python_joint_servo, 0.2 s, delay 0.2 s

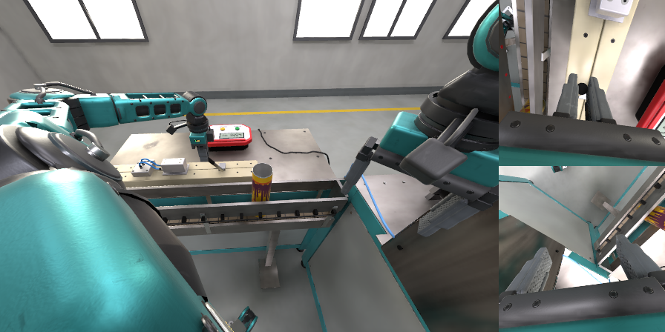R joints 146 4 -128 107 145 -58 66, 347 2 1076, 0 0 -100, 0 100 0, 94. L joints 19 82 -33 92 81 -78 -39, 364 518 860, -2 2 -100, 71 71 0, 16. Torso joints 215. Camera 102 56 1293, 54 48 -69, 66 -75 0
right.servo_j([2.542, 0.066, -2.232, 1.874, 2.537, -1.005, 1.153])
right.gripper.move(0.094)
left.servo_j([0.337, 1.434, -0.578, 1.604, 1.414, -1.364, -0.673])
left.gripper.move(0.016)
torso.move(0.215)

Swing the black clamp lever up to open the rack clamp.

right.servo_j([2.542, 0.070, -2.234, 1.878, 2.536, -1.002, 1.152])
left.servo_j([0.424, 1.356, -0.557, 1.617, 1.369, -1.458, -0.630])
left.gripper.move(0.000)
